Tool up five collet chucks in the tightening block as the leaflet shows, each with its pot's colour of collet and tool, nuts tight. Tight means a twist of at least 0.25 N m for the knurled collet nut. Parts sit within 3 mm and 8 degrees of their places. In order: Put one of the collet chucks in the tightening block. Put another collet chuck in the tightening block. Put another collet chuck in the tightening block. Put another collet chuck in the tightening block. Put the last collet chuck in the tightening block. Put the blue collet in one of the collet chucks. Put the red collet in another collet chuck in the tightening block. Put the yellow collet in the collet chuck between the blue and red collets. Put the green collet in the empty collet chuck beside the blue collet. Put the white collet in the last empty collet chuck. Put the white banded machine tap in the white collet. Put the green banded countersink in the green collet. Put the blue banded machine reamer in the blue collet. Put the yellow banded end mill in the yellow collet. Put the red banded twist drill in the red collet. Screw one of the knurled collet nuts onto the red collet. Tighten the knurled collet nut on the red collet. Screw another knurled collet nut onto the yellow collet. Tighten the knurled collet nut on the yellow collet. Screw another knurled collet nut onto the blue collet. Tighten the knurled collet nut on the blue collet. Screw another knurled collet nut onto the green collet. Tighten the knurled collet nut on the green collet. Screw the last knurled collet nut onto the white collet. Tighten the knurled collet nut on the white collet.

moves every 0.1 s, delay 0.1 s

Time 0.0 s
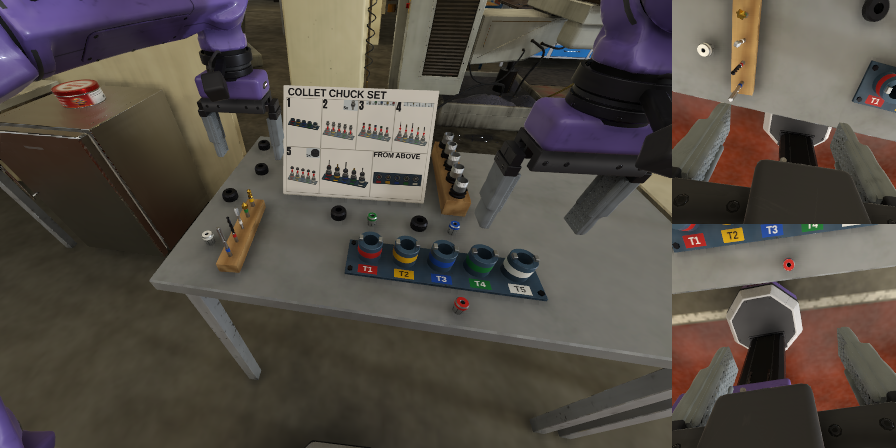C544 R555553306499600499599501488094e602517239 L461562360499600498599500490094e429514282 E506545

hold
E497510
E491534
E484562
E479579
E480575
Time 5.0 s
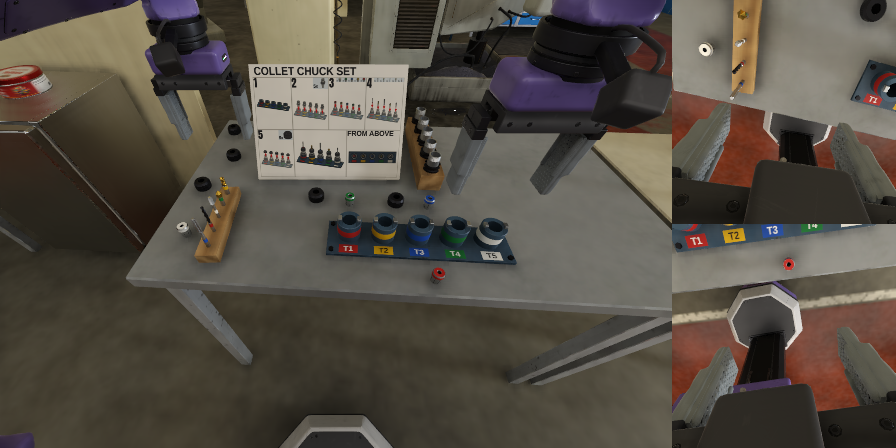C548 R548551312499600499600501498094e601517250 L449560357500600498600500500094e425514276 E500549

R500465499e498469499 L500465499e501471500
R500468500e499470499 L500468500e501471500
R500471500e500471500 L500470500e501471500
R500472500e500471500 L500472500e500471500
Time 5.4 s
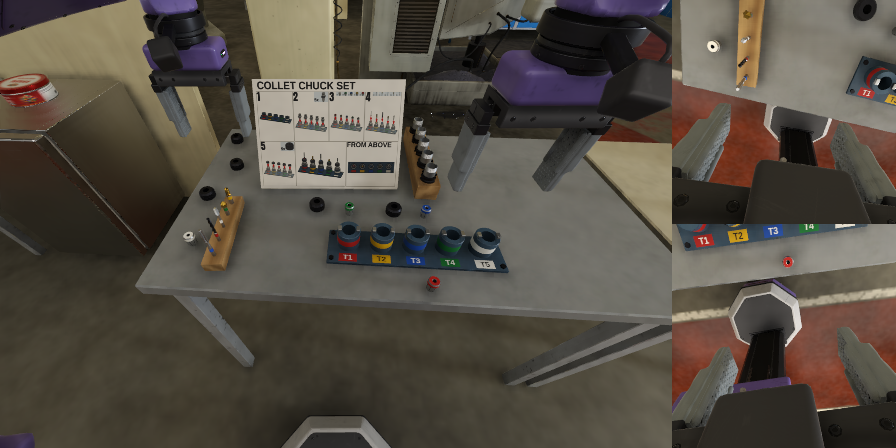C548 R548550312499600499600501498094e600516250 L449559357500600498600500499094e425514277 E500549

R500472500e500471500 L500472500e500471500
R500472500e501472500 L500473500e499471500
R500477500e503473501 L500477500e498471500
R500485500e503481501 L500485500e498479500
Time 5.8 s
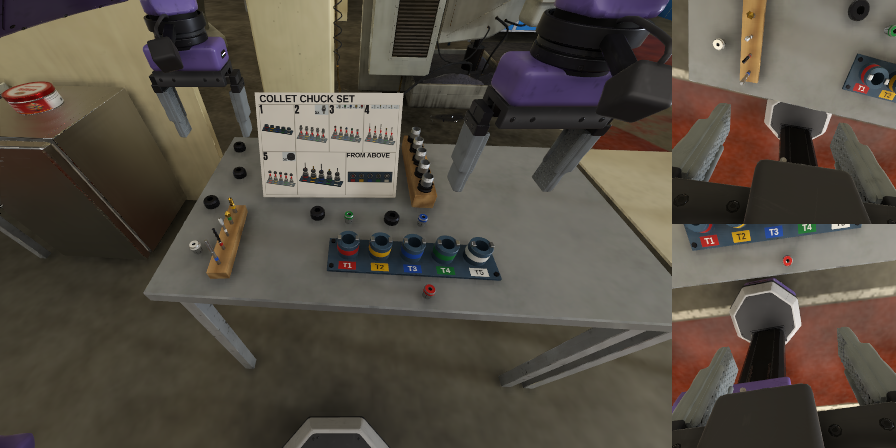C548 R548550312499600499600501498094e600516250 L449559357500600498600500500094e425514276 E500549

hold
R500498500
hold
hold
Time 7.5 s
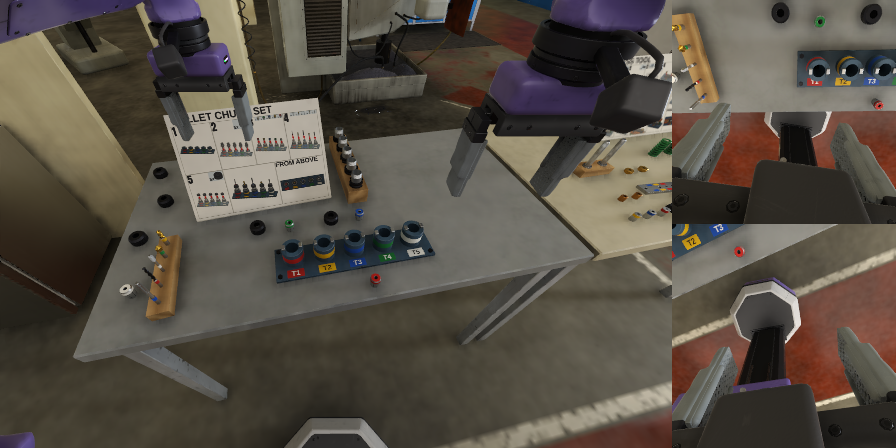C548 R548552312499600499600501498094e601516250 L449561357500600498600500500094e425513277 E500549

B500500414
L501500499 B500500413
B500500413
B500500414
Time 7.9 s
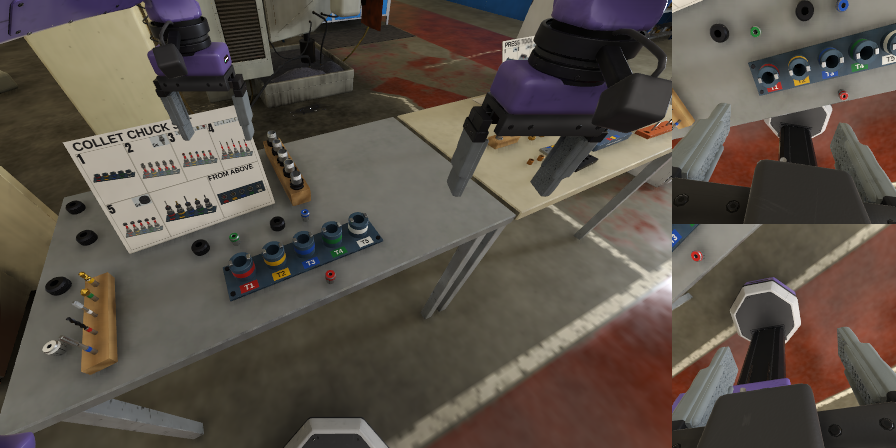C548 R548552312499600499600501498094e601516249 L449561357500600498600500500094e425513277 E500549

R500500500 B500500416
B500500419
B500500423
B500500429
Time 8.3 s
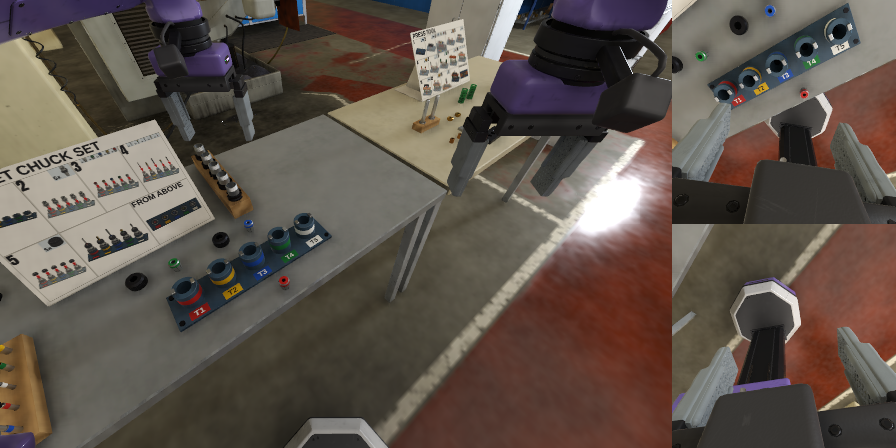C548 R548552312499600499600501498094e601516250 L449561357499600498600501500094e425513277 E500549

B500500436
B500500444
L498500500 B500500452
B500500461
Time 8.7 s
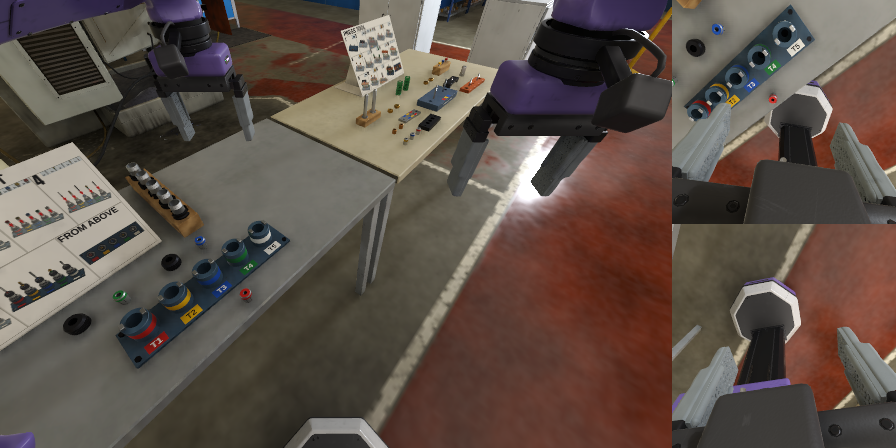C548 R548552312499600499600501498094e601516248 L449561357499600498600501500094e426513278 E500549

R498500500 L498500500 B500500470
B500500479
L498500499 B500500489
B503500497
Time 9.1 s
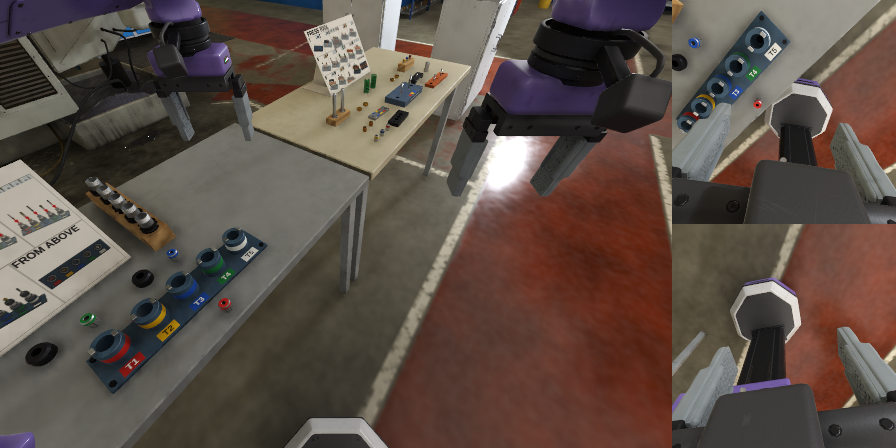C548 R548552312499600499600501498094e601516250 L449561357499600498600501500094e424513277 E500549

B511500501
R499500501 B522500501
B533500501
B542500500
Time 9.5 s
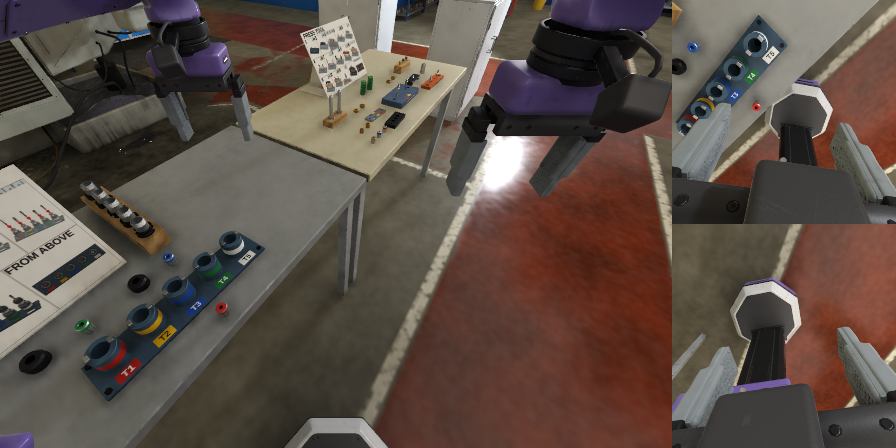C548 R548551312499600500600501498094e601516251 L449560357500600499600500500094e425513278 E500549

L500502505 B551500500
B559500500
B565500500
B569500500
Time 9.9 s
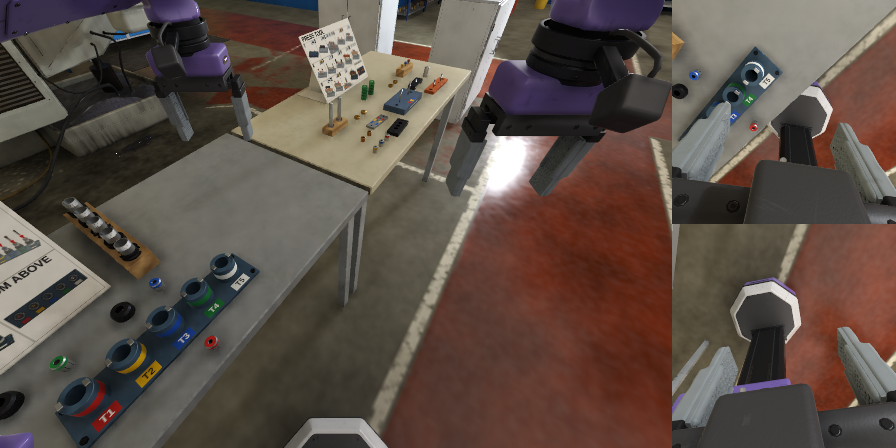C548 R548552312499600499600501498094e601516250 L449560357500600498600500500094e424513277 E500549

B572500500
B573500500
B572500499
B570500499
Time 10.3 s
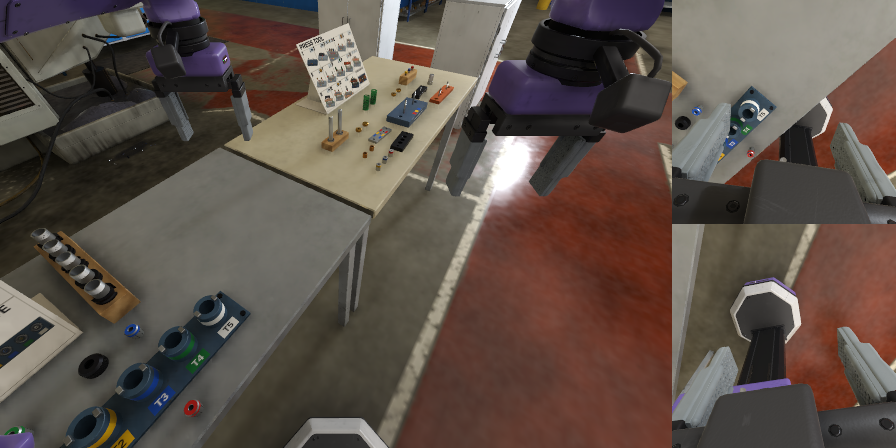C548 R548552312499600499600501498094e601516250 L449561357500600498600500500094e424513276 E500549

B567500500
B561500500
B554500500
B546500499
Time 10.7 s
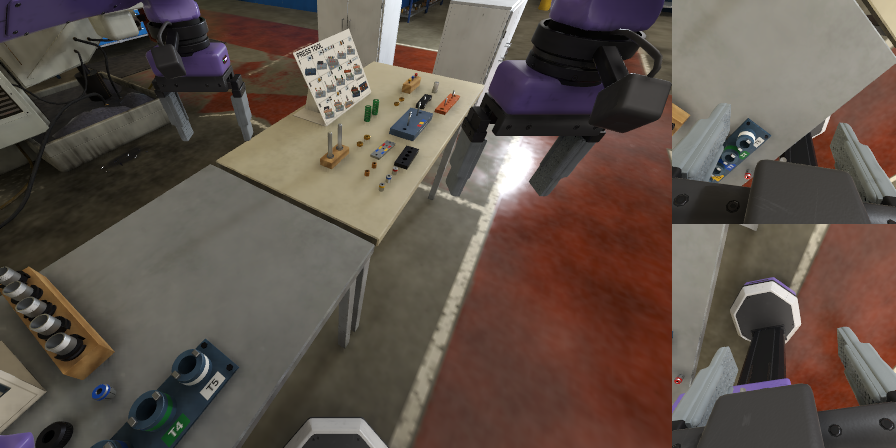C548 R548552312499600499600501498094e601516249 L449561357500600498600500500094e424513276 E500549

B537500500
B526500500
B515500500
B506500501
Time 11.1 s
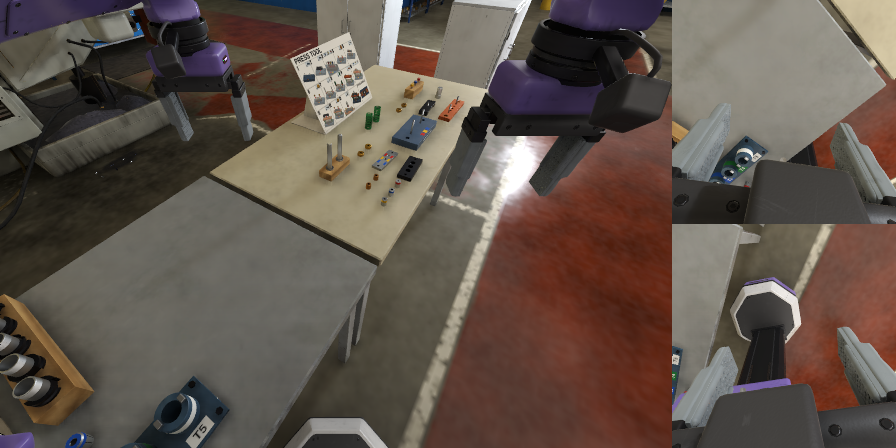C548 R548552312499600499600501498094e601516249 L449561357500600498600500500094e424513275 E500549

B501500506
B499500515
B499500525
R498500502 L498501501 B500500535
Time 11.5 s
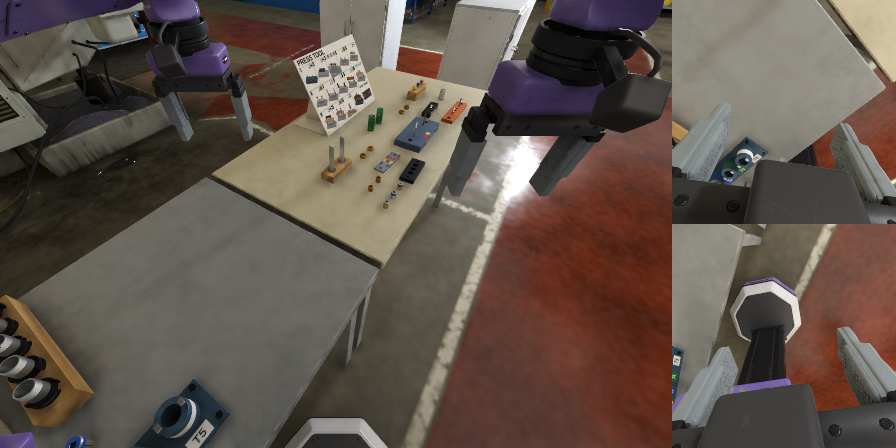C548 R548552312499600499600501498094e600516250 L449560357499600498600501500094e424513277 E500549

B500500543
L498500500 B500500551
B500500558
L499499498 B500500565
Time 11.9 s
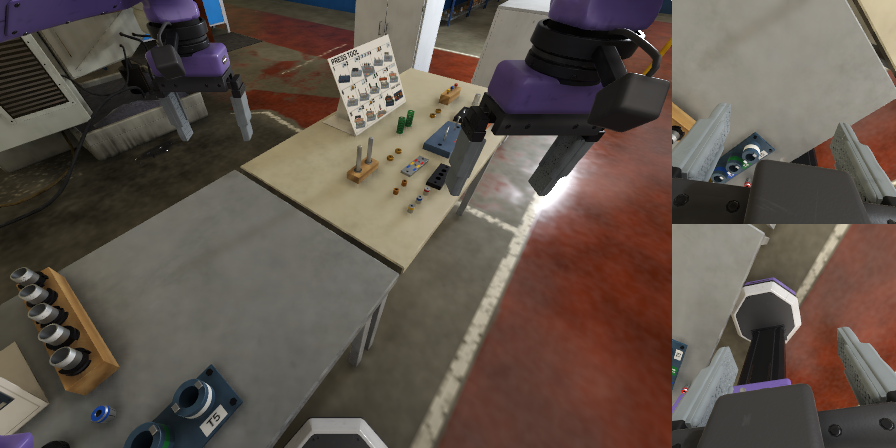C548 R548552312499600499600501498094e600516249 L448561357499600498600501500094e424513276 E500549

B500500571
R499500500 B500500576
L498500500 B500500581
B500500584
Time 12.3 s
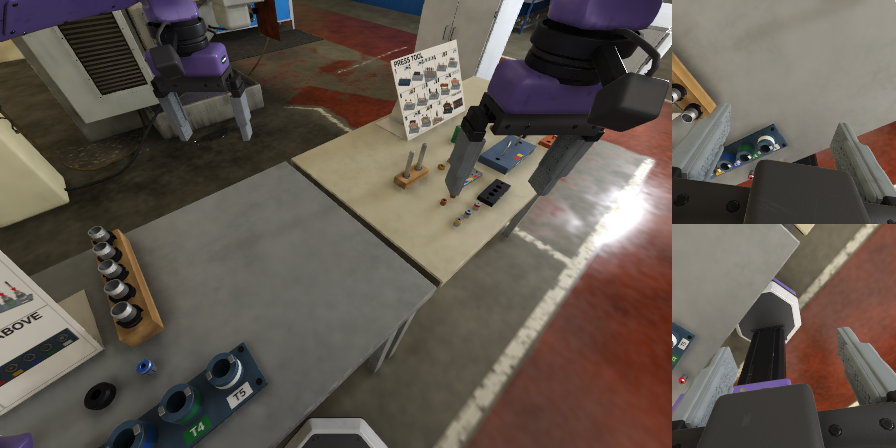C548 R548552312499600499600501498094e600516250 L448561357499600498600501500094e424513276 E500549

B500500587
B500500588
R499500500 B500500589
B500500588
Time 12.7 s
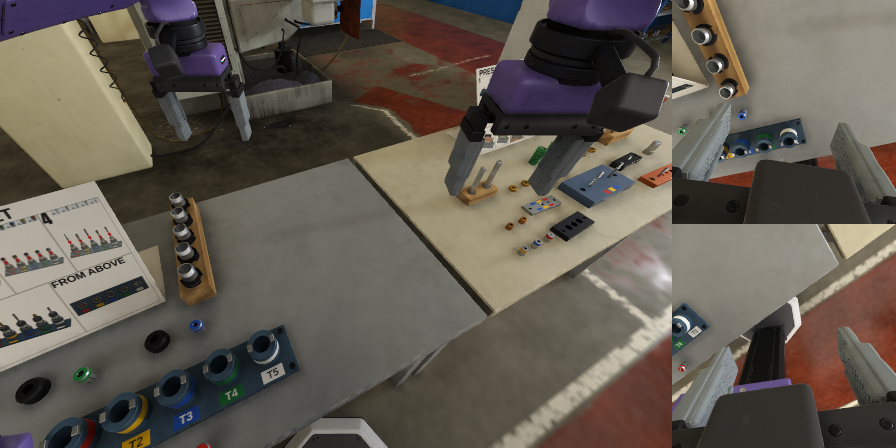C548 R547552312499600499600501498094e600516250 L448561357500600498600500500094e424513276 E500549

B500500586
B500500583
B500500580
R501499499 B500500575
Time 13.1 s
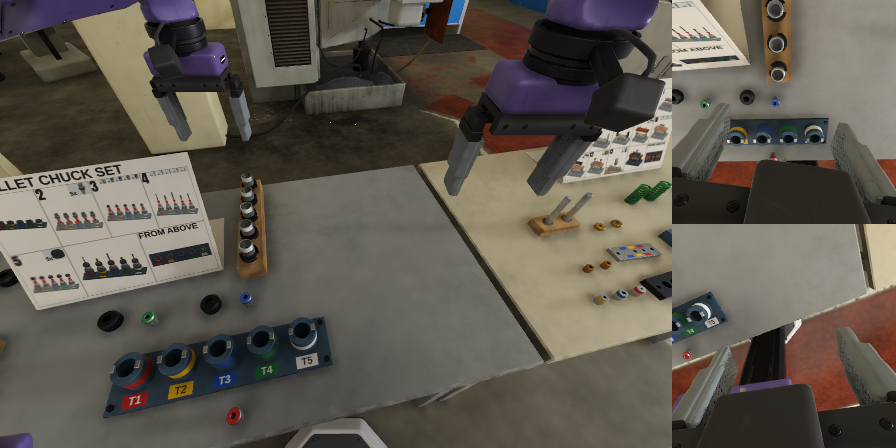C548 R547552312499600499600501498094e600515250 L448561357500600498600500500094e424513276 E500549

B500500570
B500500563
B500500557
L501500500 B500500549
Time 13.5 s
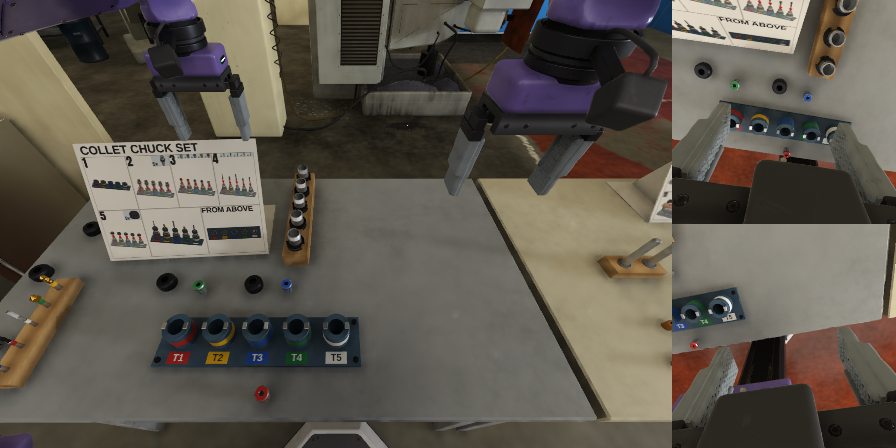C548 R547552312499600499600501498094e600516250 L448561357500600498600500500094e424513276 E500549

R501500499 L502500500 B500500540
B500500531
B500500522
B500500514
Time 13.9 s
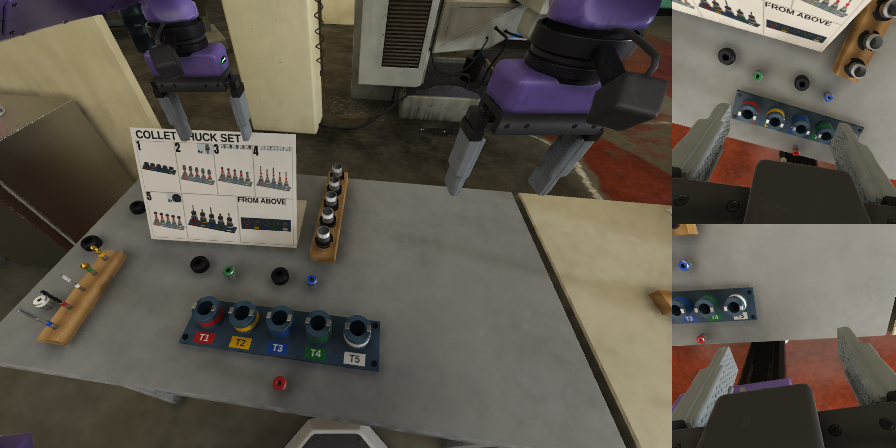C548 R547552312499600499600501498094e601516250 L448561357500600498600500500094e424513276 E500549

R502500500 L502499500
hold
hold
hold
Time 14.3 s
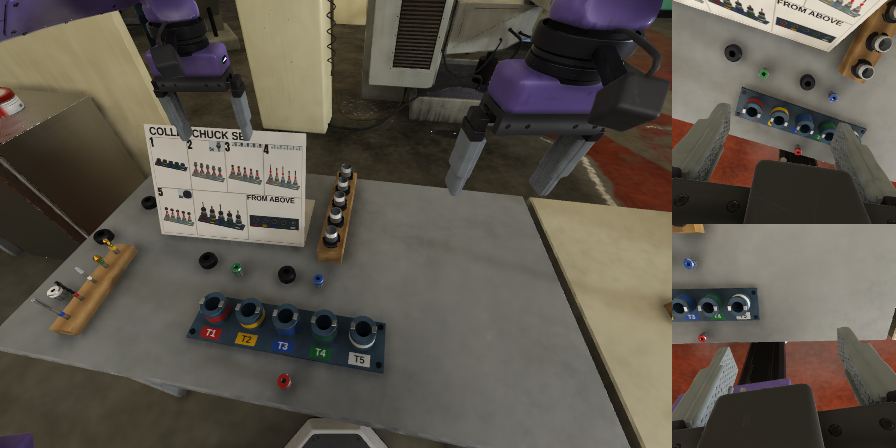C548 R548552312499600499600501498094e601516250 L449560357500600498600500500094e425513276 E500549

hold
hold
R496503502
R493507505500500500497e500503511
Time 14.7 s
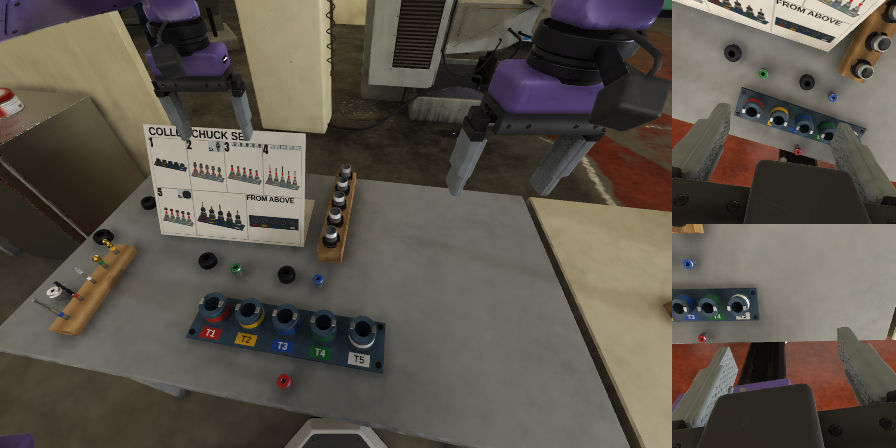C548 R548552312499600499600501498094e601516250 L449560357500600498600500500094e425513276 E500549

R487514510e499506520
R481520514500501500500e499509528
R474526519500501500497e496512536
R469531522500501500494e491511539
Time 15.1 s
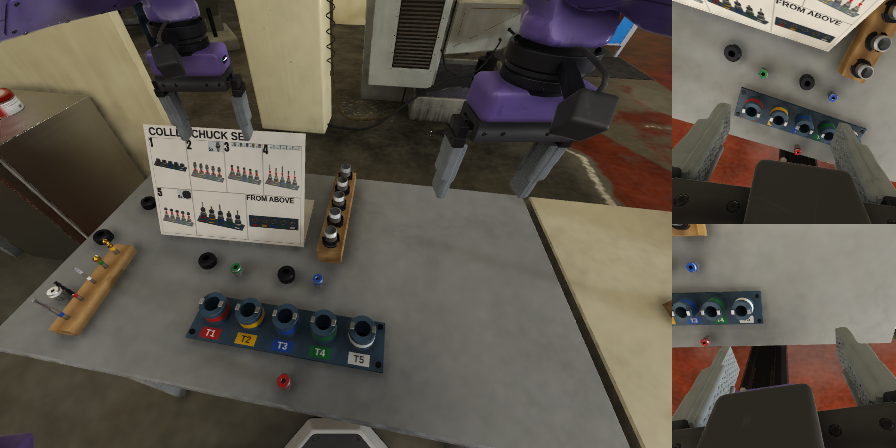C548 R544556315499600499600501497088e600517255 L449560357499600498600501500094e424513277 E500549

R465534524e485509539
R463536526500501501497e479506537
R461537526e474505535
R460537527501502501497e471505534
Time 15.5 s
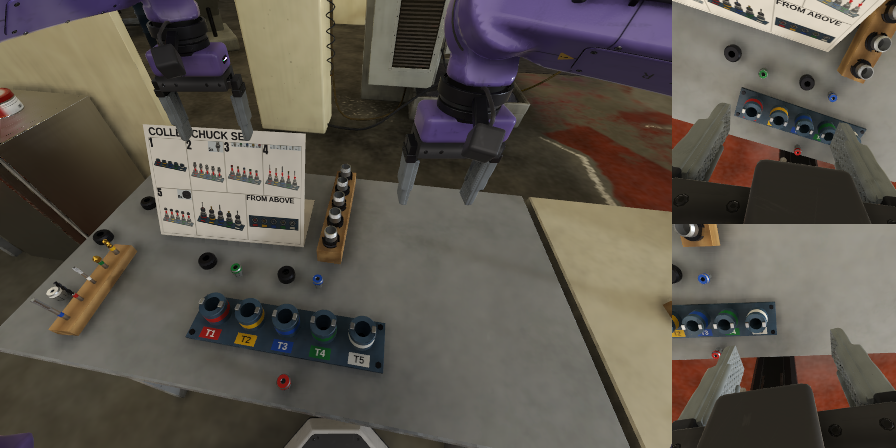C548 R535565322500600498600500496082e596520266 L449560357499600498600501500094e424513276 E500549

R460537527e469507533
R461537528501501500497e467508533
R462538528501501500500e466511533
R462539528501501500497
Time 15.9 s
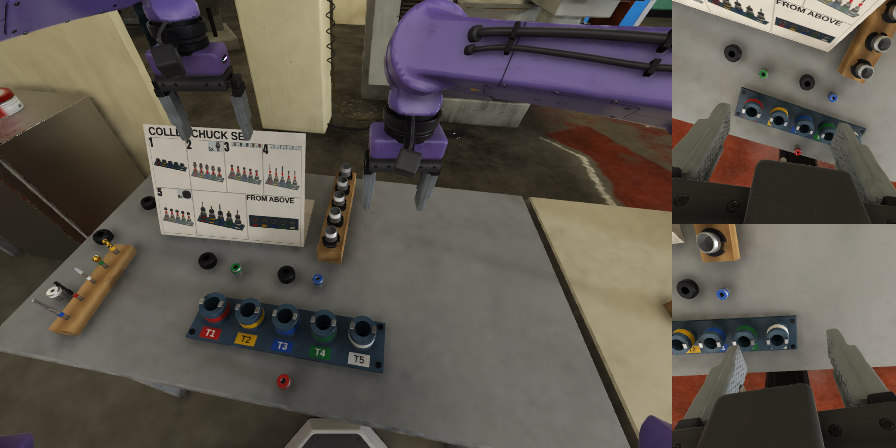C548 R522578332500600498600500495076e587521277 L449560357500600498600500500094e425513276 E500549

R461540529501501501500
R461540529501501501496
R464540530501502501500
R467541530501502501497e464525527
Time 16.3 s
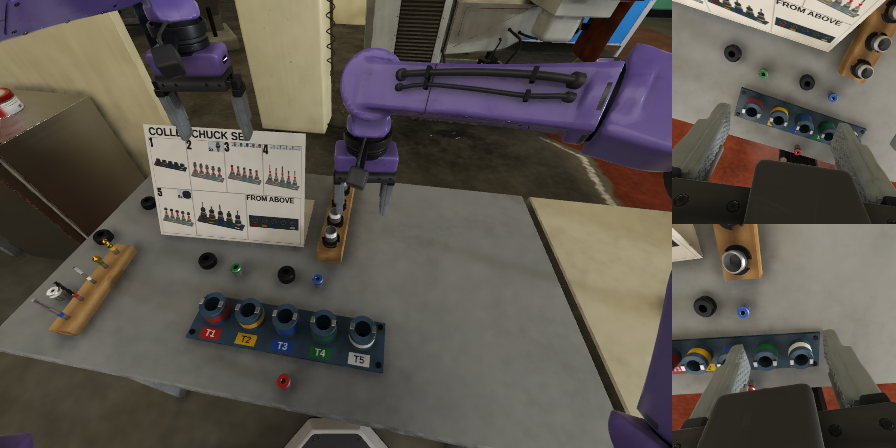C548 R511588339500600498600500494069e576526287 L449560357499600498600501500094e424513276 E500549

R472542531501503501500e467528526
R477543531e469530524
R481540529501503500500e472529520
R485537525501503500497
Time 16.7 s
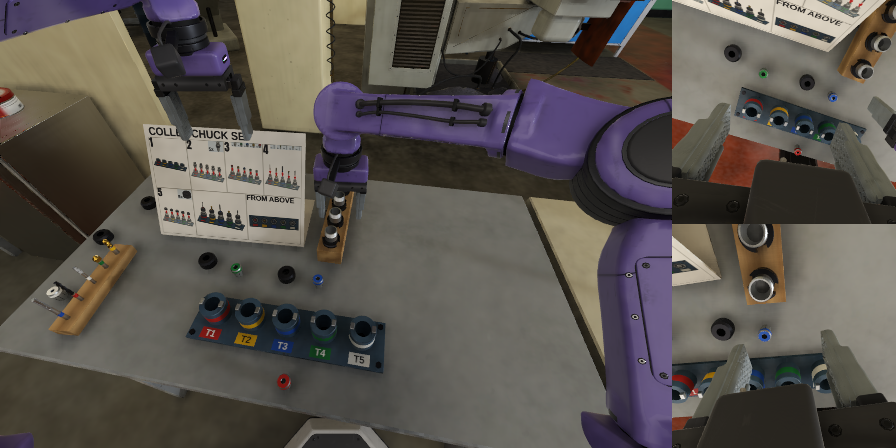C548 R501603350499600498600501491066e565534296 L449560357500600498600500500094e425513276 E500549

R488531521501503500507
R492525518
R495518514
R497512511
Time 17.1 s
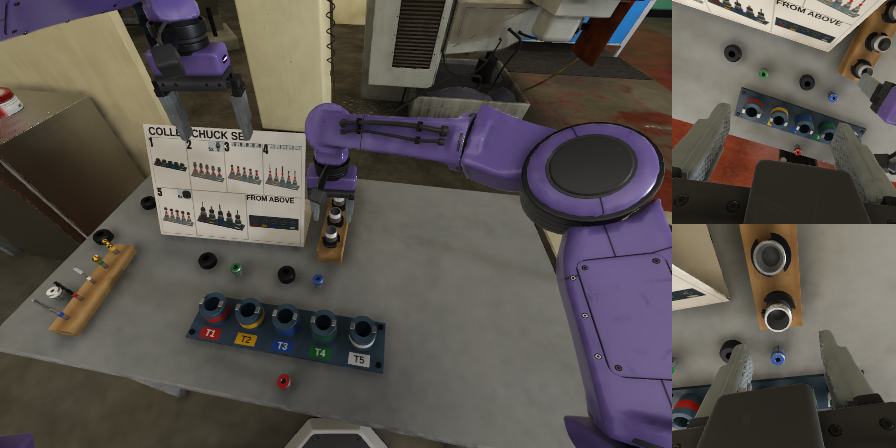C548 R498612357499600498599501488063e558541300 L449560357500600498600500500094e425513276 E500549

R498507507
R499503503500500500503
R499501501
R500500500500500500496
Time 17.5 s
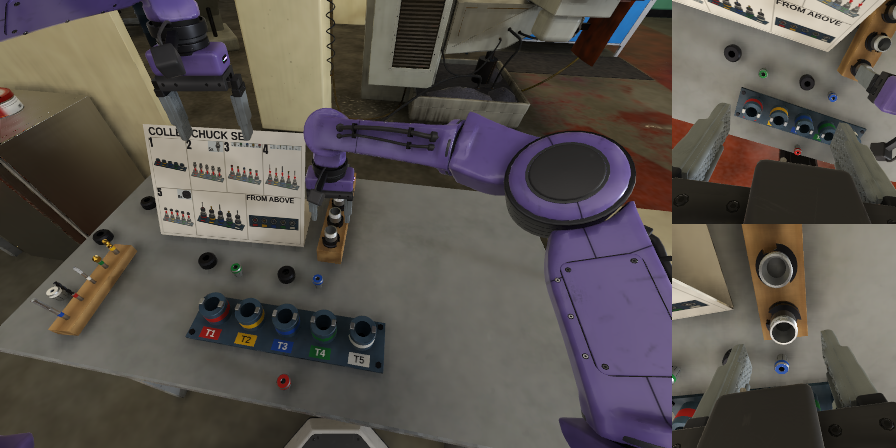C548 R497615359499600499599501488066e555544302 L449560357500600498600500500094e425513276 E500549

hold
hold
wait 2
R499503499
R499508499500501500494
